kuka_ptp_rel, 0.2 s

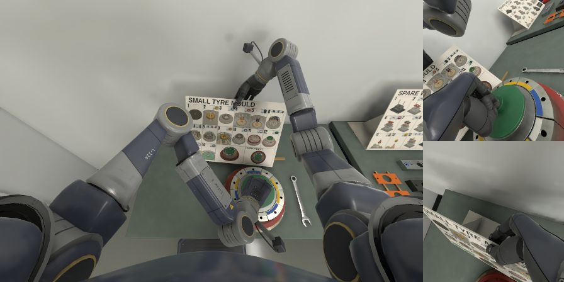R joints 15 66 -30 53 58 -105 37, 574 -98 276, -57 52 -64, 77 7 -63, 0, tips 15 40 124, 21 52 125, 4 52 125, -12 50 121, -27 49 108. L joints -24 75 -120 106 10 -86 116, 258 -180 138, 25 -20 -95, -74 58 -33, 0, tips 21 -44 81, 18 -46 124, 6 -44 74, -10 -40 66, -22 -39 60. Torso joints 706. Base. Head 0 56. Camera 104 -1 705, 56 0 -83, 0 -100 0

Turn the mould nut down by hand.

R: PTP_REL {A1 0.10, A2 -0.07, A3 0.02, A4 0.21, A5 0.02, A6 -0.08, A7 0.04}
R: GRIP(0.5)
L: PTP_REL {A1 2.09, A2 0.53, A3 -0.58, A4 0.34, A5 -0.53, A6 1.60, A7 -0.44}
L: SET_index({index_x -0.2, index_y -0.6, index_z 0.1})
